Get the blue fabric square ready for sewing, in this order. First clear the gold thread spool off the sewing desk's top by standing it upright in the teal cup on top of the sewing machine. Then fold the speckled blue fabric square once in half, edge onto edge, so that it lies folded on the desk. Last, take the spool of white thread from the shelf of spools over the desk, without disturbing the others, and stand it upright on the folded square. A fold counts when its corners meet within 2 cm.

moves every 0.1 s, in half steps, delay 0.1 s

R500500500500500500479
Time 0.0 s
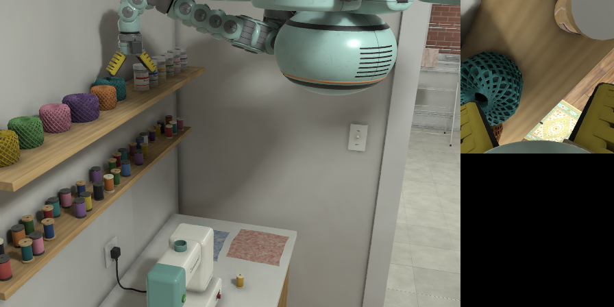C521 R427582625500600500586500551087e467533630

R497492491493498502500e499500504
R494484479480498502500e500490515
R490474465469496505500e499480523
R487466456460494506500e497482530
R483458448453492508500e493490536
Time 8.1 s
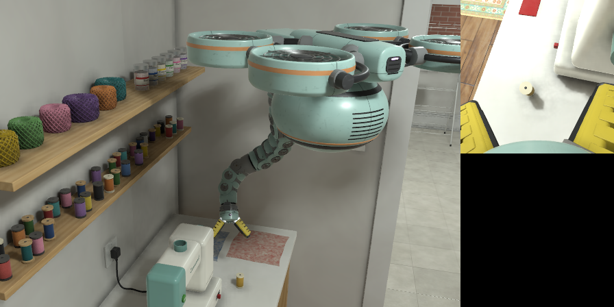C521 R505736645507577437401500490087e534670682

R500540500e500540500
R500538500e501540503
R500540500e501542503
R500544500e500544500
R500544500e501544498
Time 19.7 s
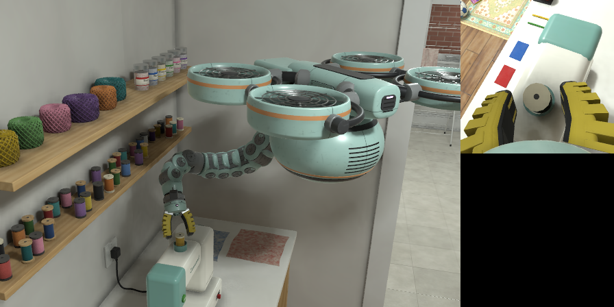C521 R464697589520574436405500470048e485664648

R510460566509516497500
R525490588513526493500
R534520597515534492500e548508595
R539532601518536491500e558522588
R538530600517536493500e563516581
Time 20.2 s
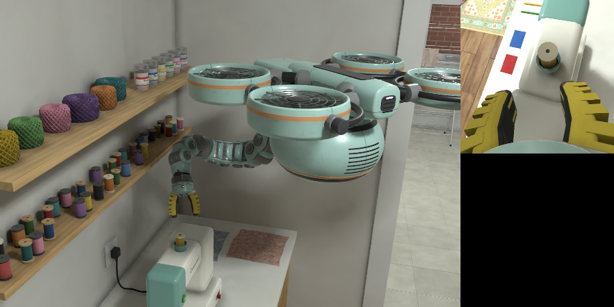C521 R468690608510580440401504489048e490659668

R537532602517538493500e569514574
R537532602518538491500
R539530603516538490500e576508560
R537530602518538491500e579510550
R538530600517538493500e581508542
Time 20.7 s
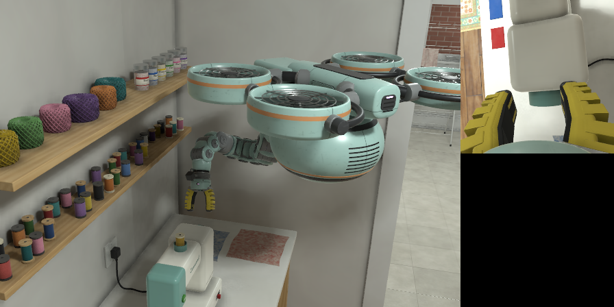C521 R479698635497588452403510524048e509662687

R536530597517536493500e580506534
R532526584515530492500
R525520567511524493500e550488520
R521518559510520495500e541474522
R523520566512522495500e543482518
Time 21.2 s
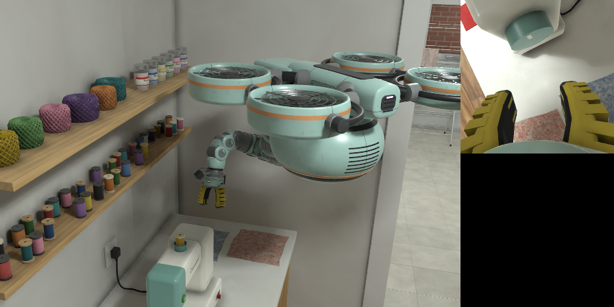C521 R487705658490594467416510553048e527662696

R528526582514530494500e553500511
R535530595517536493500e560510504
R538528600519538493500e558516497
R525526592518540495512e540526492
R506526575516542495500e512532489
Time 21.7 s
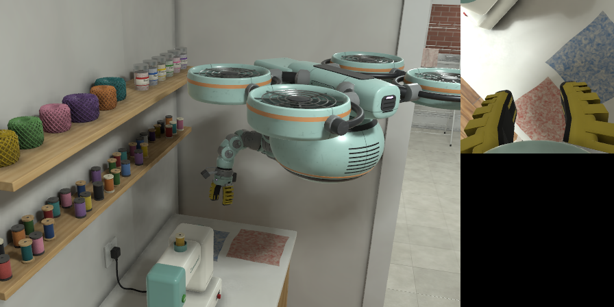C521 R496712680489598483434506575048e541662698

R488524551514546496500e490526493
R474516528509548499500
R465512510503550503500
R456508499503550505500
R452510493503548505500e458512493
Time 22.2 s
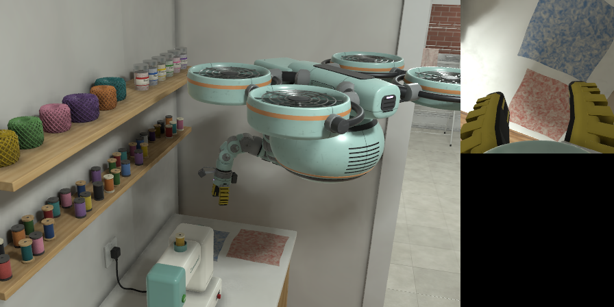C521 R493718693487599497472500596062e540668696

R445508489503548505500e452508493
R442508490503550505500e446508491
R441508488503550505500e444512484
R443508488501548504500e443514480
R443508486501548504500
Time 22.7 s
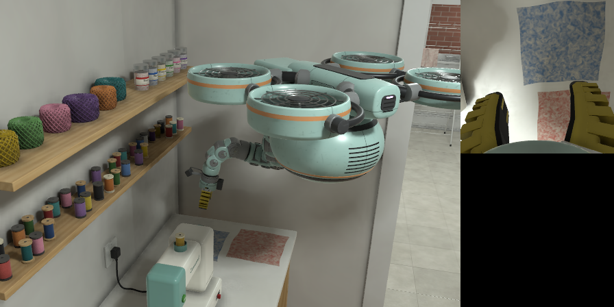C521 R478721690484599505517497598062e527671693

R442506486503550505500
R441506488503550505500
R443506488502548507500
R445508489501548504500
R447506488501544504500
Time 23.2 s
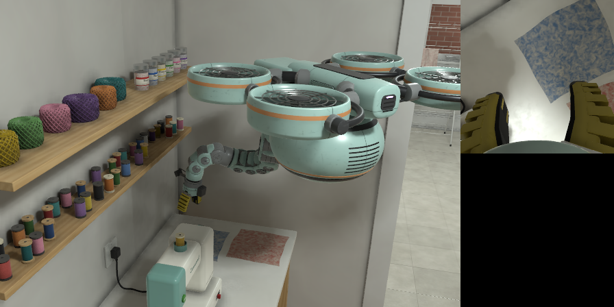C521 R463723687485598513559498581062e511675685

R457504489501536504500
R473502493501524504500
R486502498501510503500
R496500499502502501500
hold
